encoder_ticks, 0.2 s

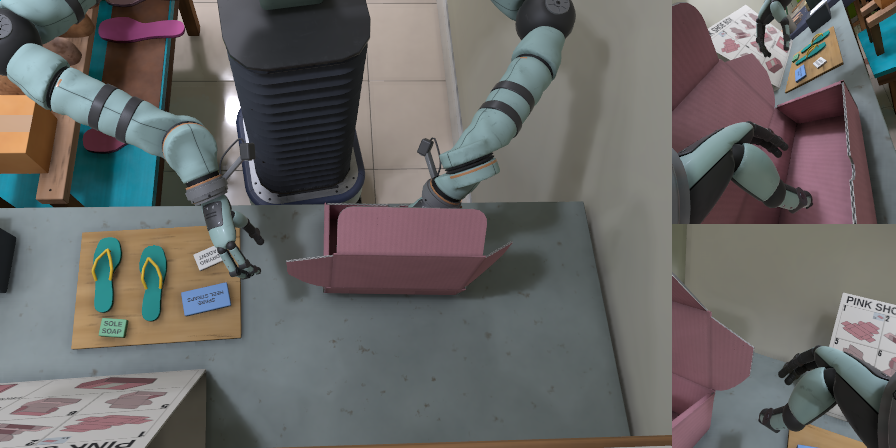R joints 81 67 -83 110 34 -50 136, 602 -148 159, 38 49 -79, 92 -26 28, 44, tips 13 11 104, 18 68 105, 3 67 105. L joints 78 48 -69 79 109 -58 2, 592 106 97, -1 0 -100, -55 83 1, 57, tips 12 -5 105, 18 -74 106, 3 -74 106. Torso joints 263. Base. Camera 857 -96 981, -33 10 -94, 18 98 4
2973,2805,1099,3295,2439,1478,3592,44,13,11,104,18,68,105,3,67,105,2935,2599,1264,2944,3288,1383,2067,57,12,-5,105,18,-74,106,3,-74,106,263,0,0,2048

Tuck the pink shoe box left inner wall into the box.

2974,2805,1100,3297,2439,1476,3592,44,13,10,104,18,68,105,3,68,105,2894,2551,1258,2898,3241,1428,2035,81,12,10,104,18,-87,105,3,-89,105,263,0,0,2048
